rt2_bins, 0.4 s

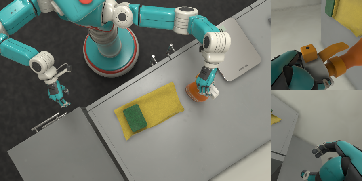R 399 19 96, 20 34 -92, 91 30 30, 32, tips 10 10 82, 16 52 82, 4 52 83, -7 27 43, -14 26 39. L 266 482 202, 40 58 -71, -82 57 0, 22, tips 10 -13 82, 14 -45 83, 2 -44 83, -8 -44 80, -19 -44 72. Camera 387 272 1008, -8 -2 -100, -22 97 0

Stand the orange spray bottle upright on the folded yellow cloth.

0 128 128 128 128 128 128 128 128 128 128 128 128 128 128 128 128 128 128 128 128 128 128 128 128 128 128 128 128 242 133 98 107 127 149 119 129 135 124 128 132 127 128 129 128
